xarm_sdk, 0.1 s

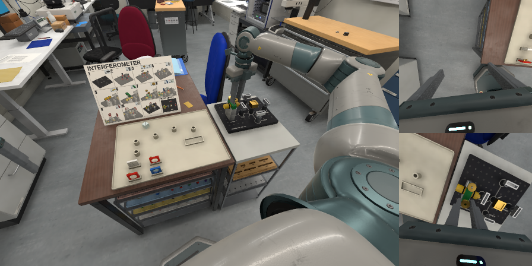R 574 -506 892, 0 0 -100, 0 -100 0, 25. L 561 330 937, 0 0 -100, -1 -100 0, 128. Camera 123 -41 1339, 58 -34 -74, -50 -86 0
right.set_servo_cartesian([574.3, -506.0, 891.7, -179.9, -0.1, 0.2])
right.set_gripper_position(165)
left.set_servo_cartesian([561.5, 330.0, 937.1, -180.0, 0.0, -0.3])
left.set_gripper_position(850)

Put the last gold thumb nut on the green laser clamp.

right.set_servo_cartesian([573.5, -505.5, 889.5, -179.9, -0.1, 0.3])
right.set_gripper_position(2)
left.set_servo_cartesian([561.3, 329.8, 937.3, -180.0, 0.0, -0.3])
